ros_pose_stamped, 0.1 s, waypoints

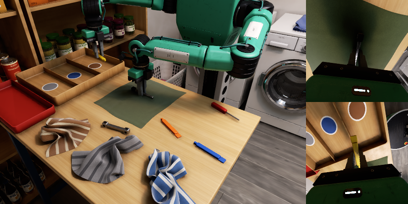R 620 -248 123, 0 -1 -100, -98 18 0, 15. L 606 8 18, 0 0 -100, -100 -4 0, 9. Base. Camera 1194 588 551, -61 -54 -58, -66 75 -1
right_pose: {position: {x: 0.6195, y: -0.2478, z: 0.1229}, orientation: {x: 0.640, y: -0.768, z: 0.002, w: 0.003}}
right_gripper: {position: 0.0153}
left_pose: {position: {x: 0.6057, y: 0.0076, z: 0.0177}, orientation: {x: 0.722, y: -0.692, z: -0.001, w: 0.000}}
left_gripper: {position: 0.0092}
base: {forward: 0.0000, left: 0.0000, turn_left: 0.000}

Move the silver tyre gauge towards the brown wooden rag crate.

right_pose: {position: {x: 0.6193, y: -0.2489, z: 0.1221}, orientation: {x: 0.640, y: -0.768, z: 0.001, w: 0.003}}
right_gripper: {position: 0.0126}
left_pose: {position: {x: 0.6065, y: 0.0069, z: 0.0177}, orientation: {x: 0.724, y: -0.690, z: 0.001, w: 0.000}}
left_gripper: {position: 0.0222}
